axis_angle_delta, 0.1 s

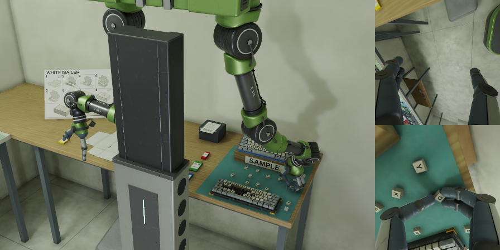R 443 -384 805, 0 0 -100, -38 -92 0, 9, tips 0 -13 128, 12 15 130, -12 14 130. L 47 524 977, -4 36 -93, -27 -90 -33, 126, tips 0 75 145, 12 -74 147, -12 -74 147. Base. Camera -1126 -686 1933, 78 42 -47, 47 -88 0

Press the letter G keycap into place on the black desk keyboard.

right position: -0.2 0.3 1.4; rotation: -0.60 0.41 -0.69 0.7; gripper: 0.6; thumb: 0.0 0.2 -0.1; index: 0.0 -0.2 -0.1; middle: 0.0 -0.2 -0.1
left position: 0.0 0.0 0.0
base: 0.0 0.0 0.0
